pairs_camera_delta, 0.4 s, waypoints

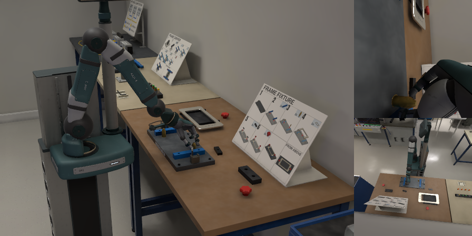R 72 115 1729, 45 89 -2, 64 -30 71, 15, tips 15 27 123, 15 70 125, 7 44 66. Base. Camera 807, 0 -93 -38

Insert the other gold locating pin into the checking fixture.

position x=+1 y=-6 z=-3 rotation rx=+0.3 ry=+0.1 rz=+0.2 grip=+11 thumb thumb_x=+0 thumb_y=-11 thumb_z=+1 index index_x=+0 index_y=+0 index_z=+1 middle middle_x=+0 middle_y=+0 middle_z=+7 | base forward=+0 left=+0 turn_left=+0.0
